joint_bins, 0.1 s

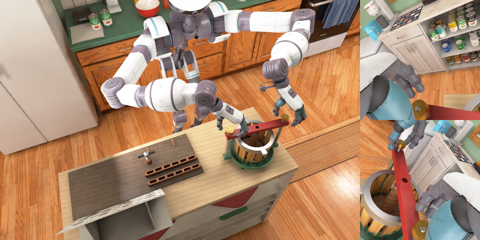R joints 122 43 -78 97 90 -67 6, 785 -76 272, 1 0 -100, 65 76 0, 69, tips 21 14 153, 33 104 155, 9 102 154. L joints 136 42 -98 99 66 -89 86, 823 193 269, 1 0 -100, -87 -50 0, 67, tips 22 -15 153, 33 -102 155, 9 -102 154. Torso joints 416. Base. Camera 1396 -501 1252, -60 18 -78, 36 93 -6

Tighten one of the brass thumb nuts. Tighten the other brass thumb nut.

128 128 128 128 128 128 128 109 128 130 128 128 125 128 128 126 128 128 128 128 128 128 128 128 105 128 126 128 128 130 128 128 130 128 128 128 128 128
